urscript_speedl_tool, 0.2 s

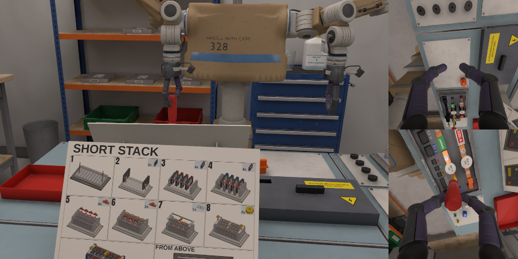R -77 316 1243, 0 100 1, -46 0 -89, 23, tips 0 -20 145, 0 19 146. L 460 311 1153, 0 100 0, -13 0 -99, 24, tips 0 20 146, 0 -20 146. Base. Camera 537, 0 32 95, 100 -1 0

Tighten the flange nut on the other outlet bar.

speedl(in_tool([-0.001, 0.003, 0.002, 0.01, 0.00, 1.62]), a=5) # right
rq_move(239) # right
set_thumb([0.000, -0.013, 0.006]) # right
set_index([0.000, 0.013, 0.010]) # right
speedl(in_tool([0.000, 0.000, 0.000, 0.00, 0.00, 0.00]), a=5) # left
rq_move(206) # left
set_thumb([0.000, 0.000, 0.000]) # left
set_index([0.000, 0.000, 0.000]) # left
set_base([0.000, 0.000, 0.00])
